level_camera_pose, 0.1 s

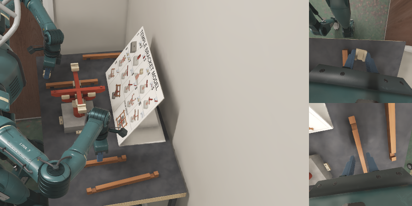R -64 1296 930, 0 100 0, 26 0 -96, 34. L -327 1319 1359, -21 98 -1, -6 -1 100, 30. Base. Camera 2200, 8 73 68, 99 -11 0
R484824482500600500526500404034 L418830590479598499494499600030 B500500500

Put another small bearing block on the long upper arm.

L418825590479598499494499600024
